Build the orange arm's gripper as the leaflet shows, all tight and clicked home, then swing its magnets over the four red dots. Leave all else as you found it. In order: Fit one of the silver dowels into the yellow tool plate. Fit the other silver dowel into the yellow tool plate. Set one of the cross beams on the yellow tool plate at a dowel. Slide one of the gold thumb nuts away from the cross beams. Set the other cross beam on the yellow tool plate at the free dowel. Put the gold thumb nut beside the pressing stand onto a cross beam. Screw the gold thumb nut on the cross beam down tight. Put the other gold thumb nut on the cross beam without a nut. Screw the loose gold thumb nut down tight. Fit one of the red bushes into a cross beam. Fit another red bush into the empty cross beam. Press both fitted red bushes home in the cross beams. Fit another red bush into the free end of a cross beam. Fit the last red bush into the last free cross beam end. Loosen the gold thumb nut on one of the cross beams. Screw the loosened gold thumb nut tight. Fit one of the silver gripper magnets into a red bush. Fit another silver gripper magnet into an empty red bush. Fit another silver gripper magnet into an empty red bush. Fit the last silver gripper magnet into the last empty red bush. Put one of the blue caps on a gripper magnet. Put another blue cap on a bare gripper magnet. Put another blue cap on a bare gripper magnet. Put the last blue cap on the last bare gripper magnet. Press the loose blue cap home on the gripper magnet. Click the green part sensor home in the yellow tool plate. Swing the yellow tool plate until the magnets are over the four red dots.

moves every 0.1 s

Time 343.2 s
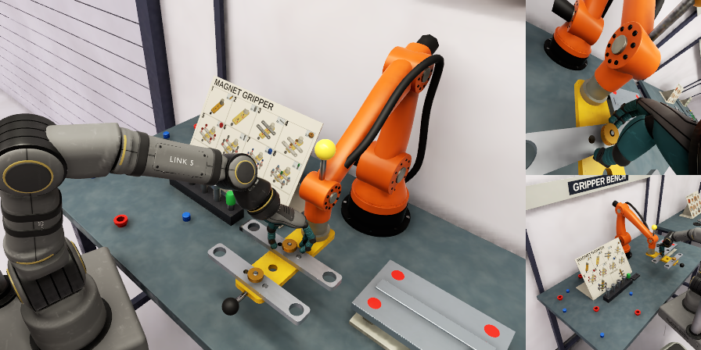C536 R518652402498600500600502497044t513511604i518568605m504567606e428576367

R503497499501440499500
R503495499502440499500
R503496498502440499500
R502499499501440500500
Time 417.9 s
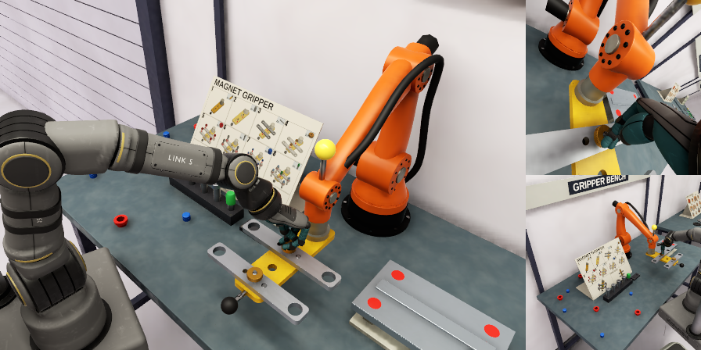C536 R519651401499600500600501494000t512561590i516521594m505528598e426576370

R499504503500505500500t504501500i499500500m500503501
R499503503500508500500t502492506i500506504m499507504
R500503503500512500500
R501503503500513500500t503493506i500507504
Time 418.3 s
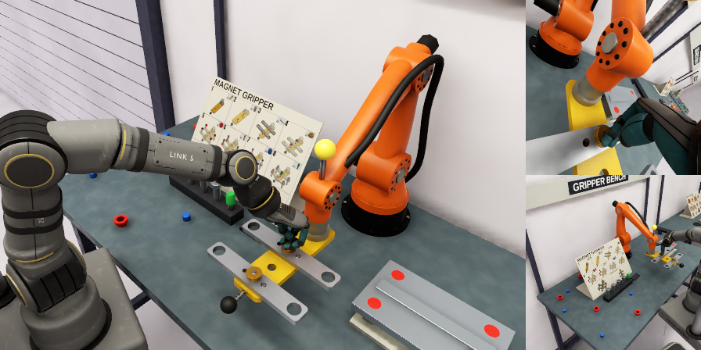C536 R519651401499600500599501487000t511557593i516524596m505531598e427576370

R501504503500513500500t504500501i500502501m499503502
R501504502500509499500t505510494i499495497m500499501
Ri499493495m500497500
Rt505507495i500496497m500498500
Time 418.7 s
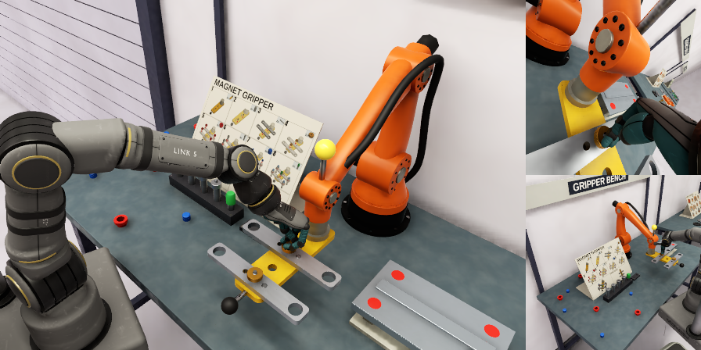C536 R520651401500600500597500476000t511562590i516521594m505530598e429577370

Rt503493506i501506504m499504504
Rt504500501i500502501m499502501
hold
R499504504500501501500t504505497i498500500
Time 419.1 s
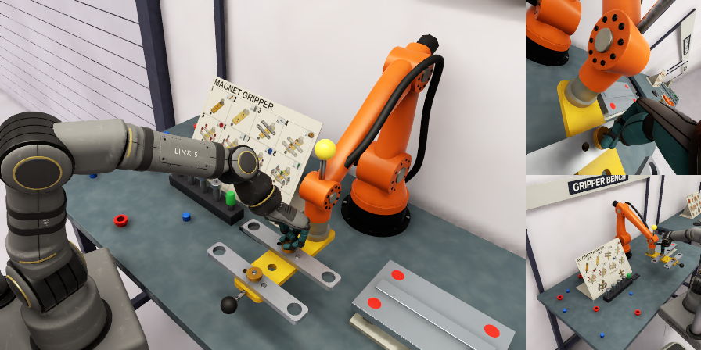C536 R520652401500600500597500476000t512560591i517519592m504528597e429577370

R499504504500503501500
R499503503500506500500t503503499i499503503
R499503502501510500500
R499503502501513500500i499501501
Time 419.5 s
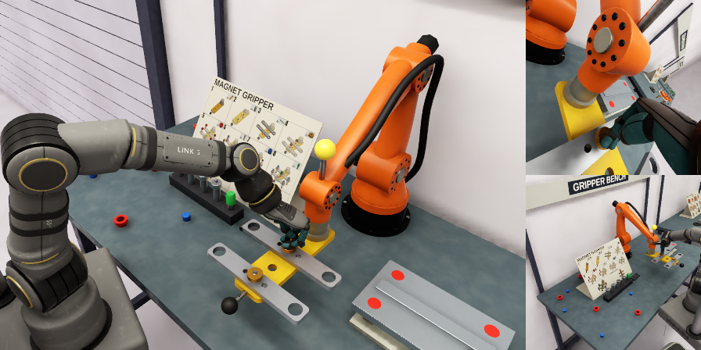C536 R520652402500600500595500469000t512561591i516521594m504528597e430577370

R498503502501514500500
R498503502500511500500
R499503502500507500500t502493506i500507505m500507505
hold
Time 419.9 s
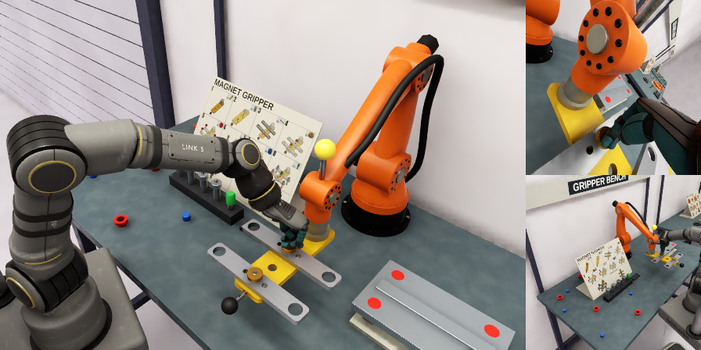C536 R520652402500600500591500458000t511559592i516523596m505528597e433578369

Rt502492506i500507504
R500504501500501500500t503493505i500506503m499507505
Rt503497503i501505503m499505504
Rt506511492i499494496m500499501
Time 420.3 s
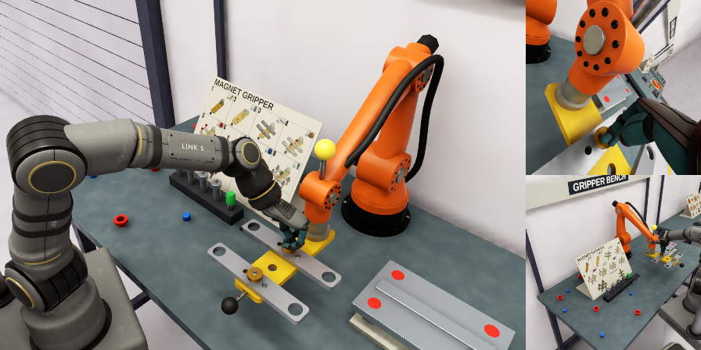C536 R520651401500600500590500457000t510553596i516528599m504533599e433578369

Ri499492495
R500505502500501500500t504495503i501504502m500504503
R500504502500504500500i501507504m499505504
R499504502500508500500t503490508
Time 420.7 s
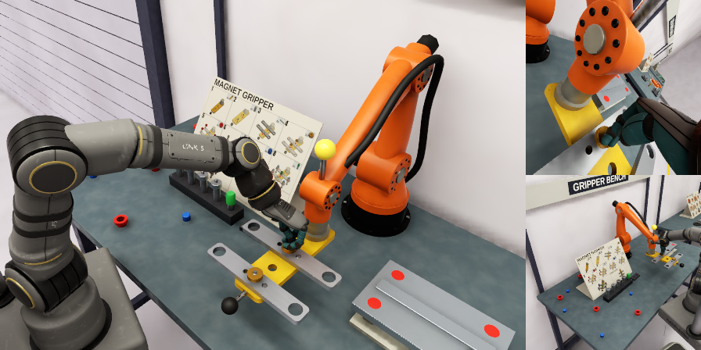C536 R519651401500600500590500456000t511556594i516525597m505531599e433578369

R500504502500512500500t505509494i500495497m500500501
R500505502500513500500t506512491i499493495
R500505503500512500500m500498500
R499505503500509500500t504504498i499499499
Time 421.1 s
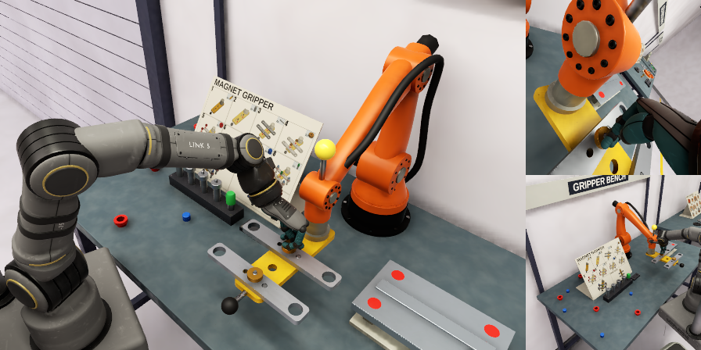C536 R520651401500600500583500444000t512563589i516519593m505530598e436579369

Rt503499502i499503502
R500504502i499503503
Rt504500501
hold
Rt503491507i500508505m499507505
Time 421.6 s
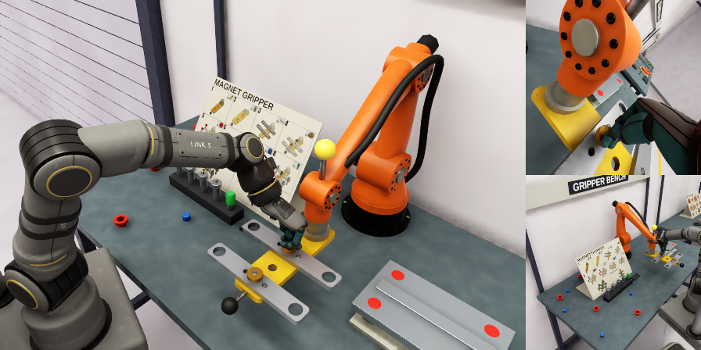C536 R519652401500600500580500441000t512561590i516522595m505528597e437579369

hold
hold
Rt503498502i501504502
Rt506510492i500493496m500499500
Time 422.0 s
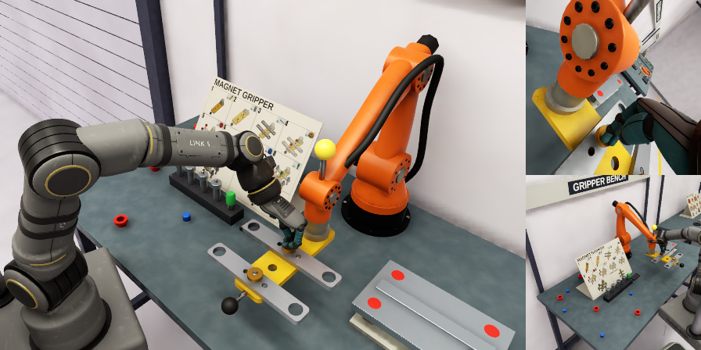C536 R519651402500600500580500441000t511555595i516530599m504534600e437579370

R502504501
R502502500t505508493
R501497501t503494505i501502502m499503504
R500493501t503493507i500504503m499504504
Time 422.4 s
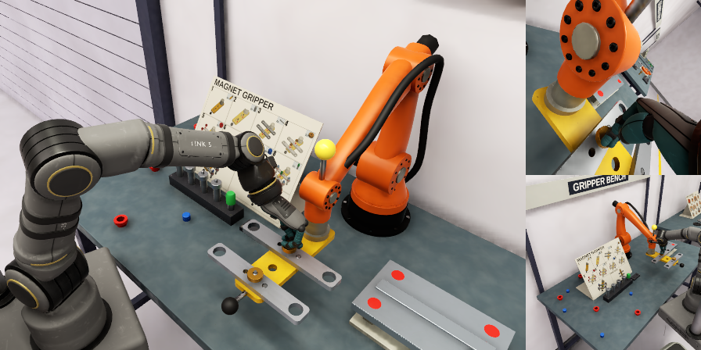C536 R519651402500600500580500441000t512560591i516525598m504531599e437579369

R500490501t502489508i500505503m499505504
R500490500t502483510i501510505m499507504
R500493500t502482510i501511506
R501495500t502484509m500505502
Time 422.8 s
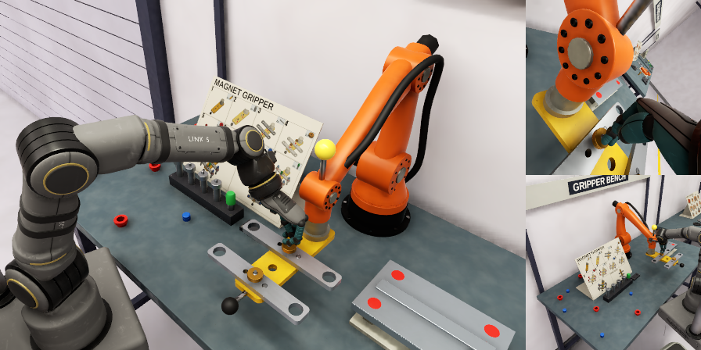C536 R519648402500600500580500441000t511557594i516527599m504534602e436579370

Rt502481509i502513506m500506503
Rt502480509i501512505m500507503
Rt502483508i501509504m500506503
Rt502486507i501507503m500505502
Rt502490506i500504502m500504502
Rm500503502
R501500500500499500500t502491506
R501500500500496500500t501482508i501511504m499511504e495498503
